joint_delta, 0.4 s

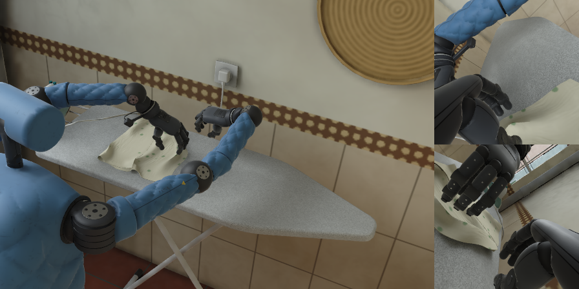R joints 102 27 -50 29 114 -87 -91, 751 -251 944, 31 37 -87, -3 92 38, 23, tips 17 27 123, 25 67 125, 6 66 125, -14 67 121. L joints 119 -8 -90 58 102 -54 -14, 616 -188 934, 18 -1 -98, -22 97 -5, 42, tips 17 -18 123, 26 -77 125, 6 -77 125, -15 -75 121. Torso joints 176. Camera -645 -861 1930, 77 31 -56, 42 -91 7

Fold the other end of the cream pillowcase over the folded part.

R508490499475497495488499t500500500i500500500m500500500r500500500 L474485496482486517476488t500494500i500504500m500504500r500502500
